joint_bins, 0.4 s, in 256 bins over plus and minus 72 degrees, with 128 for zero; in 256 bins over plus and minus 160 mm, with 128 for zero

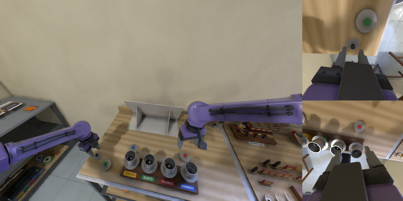R joints 165 41 18 129 -33 -70 63, 391 -242 245, 0 0 -100, 0 -100 0, 74. L joints 103 47 55 91 -59 -77 -58, 538 269 81, 0 0 -100, -87 49 0, 38. Torso joints 760. Base. Camera 136 -15 713, 80 -14 -58, -18 -98 0

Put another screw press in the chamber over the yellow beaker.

127 128 128 128 128 129 128 200 122 127 130 125 124 132 127 104 129 128 128 128
